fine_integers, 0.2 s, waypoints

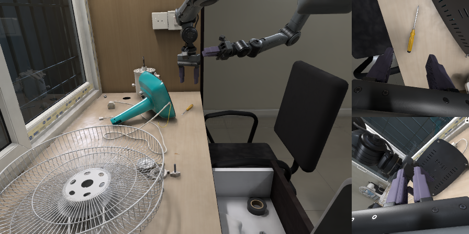R 471 89 266, 59 81 0, 62 -45 -65, 16. L 497 219 153, 0 0 -100, 99 13 0, 60. Base. Camera -49 1216 461, 49 -78 -40, -85 -52 -3
47150,8924,26572,-16799,-2019,-11577,1568,49658,21857,15278,20757,23573,24,6039,0,0,0

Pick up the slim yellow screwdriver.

47152,8891,26111,-16801,-2020,-11577,1568,49675,21854,14873,20752,23567,25,6039,-14,31,4
